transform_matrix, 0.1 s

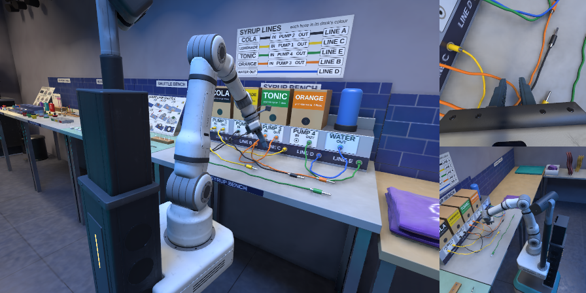R 535 26 100, 27 -42 -87, -85 -53 -1, 23. Base. Camera -331 -458 348, 72 64 -27, 67 -74 4
matrix: 0.456 -0.849 0.268 0.535 -0.736 -0.529 -0.422 0.026 0.500 -0.005 -0.866 0.100; gripper: 0.023
base: 0.000 0.000 0.000

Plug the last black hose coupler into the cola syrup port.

matrix: 0.351 -0.914 0.204 0.522 -0.788 -0.406 -0.462 -0.025 0.505 0.001 -0.863 0.090
